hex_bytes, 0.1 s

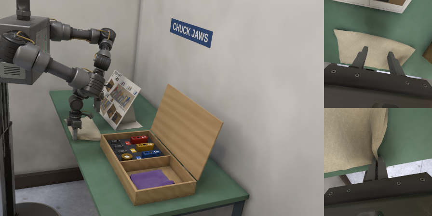R -389 866 1675, 0 100 -1, 43 -1 -90, 3. L -305 750 1853, 1 100 0, 42 -1 -91, 50. Base. Camera 880, 4 35 93, 99 -12 0

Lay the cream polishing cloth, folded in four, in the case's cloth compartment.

7FD8047EC82484A804FFF81385882D8008008008BD800800800
